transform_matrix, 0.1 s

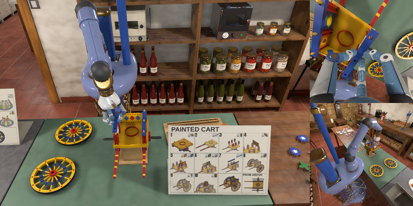R 549 140 244, -2 7 -100, 2 -100 -7, 16, tips 0 -22 147, 12 8 145, -10 7 145. Base. Camera 1360 317 937, -80 1 -60, 2 100 -2
matrix: 1.000 0.018 -0.024 0.549 0.020 -0.997 0.074 0.140 -0.022 -0.074 -0.997 0.244; gripper: 0.016; thumb: 0.000 -0.022 0.147; index: 0.012 0.008 0.145; middle: -0.010 0.007 0.145
base: 0.000 0.000 0.000

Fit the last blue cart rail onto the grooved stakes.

matrix: 1.000 0.019 -0.012 0.549 0.020 -0.997 0.076 0.140 -0.010 -0.077 -0.997 0.242; gripper: 0.001; thumb: 0.000 -0.010 0.142; index: 0.014 0.002 0.144; middle: -0.011 0.000 0.143
